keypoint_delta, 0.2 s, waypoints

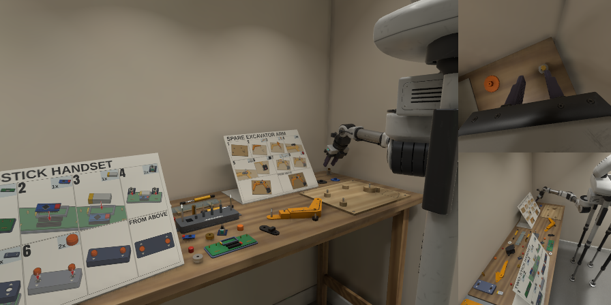R 532 310 1358, -17 84 52, 95 0 31, 40. Base. Camera 379, -1 17 99, 100 3 0

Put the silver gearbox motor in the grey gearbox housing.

R514501503501500503502501501 B500500500
